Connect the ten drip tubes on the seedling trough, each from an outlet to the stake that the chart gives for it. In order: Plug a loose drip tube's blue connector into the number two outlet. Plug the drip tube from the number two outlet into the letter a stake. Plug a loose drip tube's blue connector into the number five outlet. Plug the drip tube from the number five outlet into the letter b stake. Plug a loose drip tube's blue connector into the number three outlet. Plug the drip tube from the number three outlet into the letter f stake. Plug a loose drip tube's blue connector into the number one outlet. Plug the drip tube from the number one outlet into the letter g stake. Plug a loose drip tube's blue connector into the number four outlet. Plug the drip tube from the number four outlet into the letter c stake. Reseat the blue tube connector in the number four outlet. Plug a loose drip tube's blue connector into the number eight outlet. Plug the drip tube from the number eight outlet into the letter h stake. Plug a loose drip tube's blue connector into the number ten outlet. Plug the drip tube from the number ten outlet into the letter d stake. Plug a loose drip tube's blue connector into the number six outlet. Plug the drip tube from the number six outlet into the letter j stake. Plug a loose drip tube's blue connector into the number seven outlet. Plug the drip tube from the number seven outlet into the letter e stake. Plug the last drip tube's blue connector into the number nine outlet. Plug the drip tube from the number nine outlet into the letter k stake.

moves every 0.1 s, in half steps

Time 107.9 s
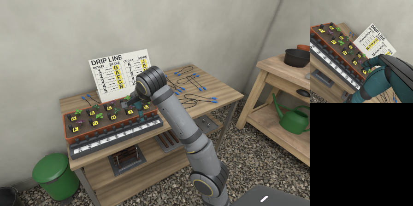C539 R484601364500600500460500592081t513490603i518589604m503589605e539611307

R501500502
B503497500
B512490500
B524480500
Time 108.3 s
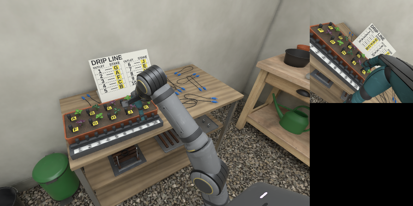C539 R485601367500600501460499592081t513490603i518589604m503589605e539611309

B535471500
B543464501
B548460501
B549459500
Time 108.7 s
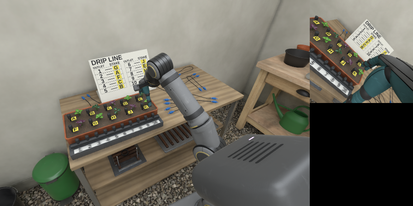C539 R491601389500600500460500592081t513490603i518589604m503589605e545611329

B546461500
B541466500
B532474500
B520483500
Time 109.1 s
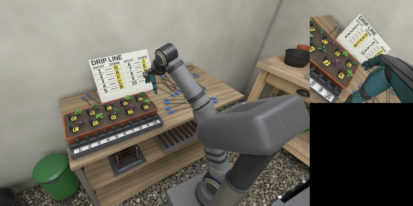C539 R497601408500600500460500592081t513490603i518589604m503589605e551611349

hold
hold
hold
hold
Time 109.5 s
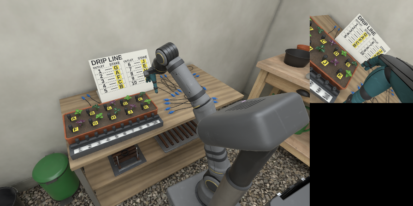C539 R497601409500600500460500592081t513490603i518589604m503589605e552611352

hold
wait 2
R501494502e500494500
R501478502e500480500
R501460502e499462502
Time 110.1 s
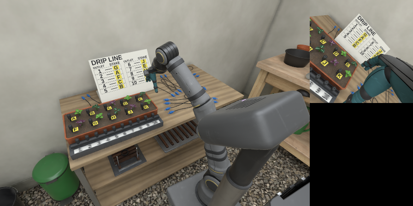C539 R497600409500600500460500592081t513490603i518589604m503589605e552611352

R501440502e488454510
R502428501e476454517
R501430502e483450513
R501434502e488446510
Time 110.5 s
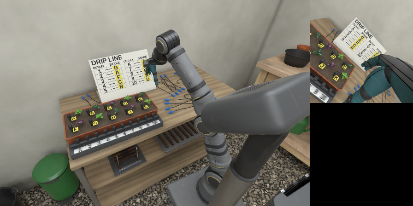C539 R497590409500600500460500592081t513490603i518589604m503589605e549604354

R501444502e510434493
R502460501e522436483
hold
hold
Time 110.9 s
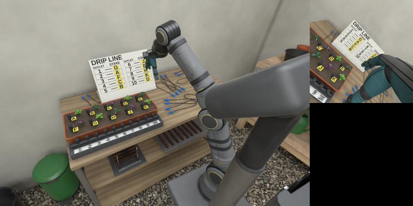C539 R497584409500600500460500592081t513490603i518589604m503589605e551595352

hold
R501498502
hold
hold
R503500503
